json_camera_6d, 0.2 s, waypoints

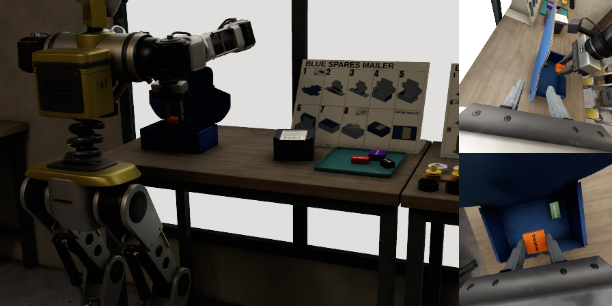R -181 -117 2072, 11 90 41, 91 8 -41, 39. L -266 -256 2200, 64 75 -15, -40 16 -90, 46. Base. Camera 541, -3 -96 -27
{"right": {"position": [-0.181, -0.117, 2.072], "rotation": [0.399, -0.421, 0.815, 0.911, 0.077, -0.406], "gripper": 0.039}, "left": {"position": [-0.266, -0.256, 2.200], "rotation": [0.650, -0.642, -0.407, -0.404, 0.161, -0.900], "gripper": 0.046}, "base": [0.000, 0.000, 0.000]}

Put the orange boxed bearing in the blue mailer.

{"right": {"position": [-0.204, -0.089, 2.092], "rotation": [0.386, -0.426, 0.818, 0.917, 0.078, -0.392], "gripper": 0.029}, "left": {"position": [-0.266, -0.256, 2.200], "rotation": [0.650, -0.642, -0.407, -0.404, 0.161, -0.900], "gripper": 0.046}, "base": [0.000, 0.000, 0.000]}
